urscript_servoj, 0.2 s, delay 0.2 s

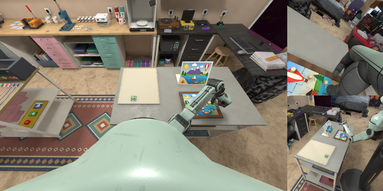R joints 48 35 77 -32 -86 49, 467 -597 82, -1 -7 -100, -21 -97 7, 14, tips 19 33 149, 20 80 150, 8 52 90, -13 48 80. Torso joints 606. Base. Head 0 57. Camera 100 -19 774, 54 1 -84, 0 -100 -1
servoj([0.8422, 0.6178, 1.3436, -0.5669, -1.4944, 0.8523])
rq_move(224)
set_thumb([0.019, 0.033, 0.149])
set_index([0.020, 0.080, 0.150])
set_middle([0.008, 0.052, 0.090])
set_ring([-0.013, 0.048, 0.080])
set_torso([0.606])
set_base([0.000, 0.000, 0.0000])
set_head([0.0000, 0.9999])

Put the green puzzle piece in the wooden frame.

servoj([0.8395, 0.4939, 1.5637, -0.4253, -1.4664, 0.5788])
set_index([0.021, 0.079, 0.150])
set_base([0.000, 0.000, 0.0001])
